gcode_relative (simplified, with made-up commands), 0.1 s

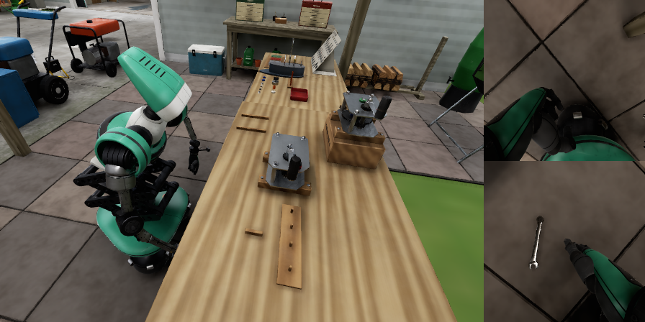R 352 -165 98, 3 74 -67, 13 -67 -73, 28, tips 55 104 74, 27 141 100, 5 154 101, -17 145 97, -40 123 85. L 178 375 271, 0 -88 -47, 0 -47 88, 21, tips 17 -22 107, 17 -72 108, 6 -44 74, -10 -40 66, -22 -39 59. Base. Camera 706 -857 1447, -11 78 -62, 98 18 5

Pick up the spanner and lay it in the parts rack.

T1 G91 G1 X0.0 Y0.0 Z0.0 A0.0 B0.0 C0.0 S28.7
T2 G91 G1 X0.0 Y0.0 Z0.0 A0.0 B0.0 C0.0 S20.7
M100 (base) 18.0 1.7 0.0
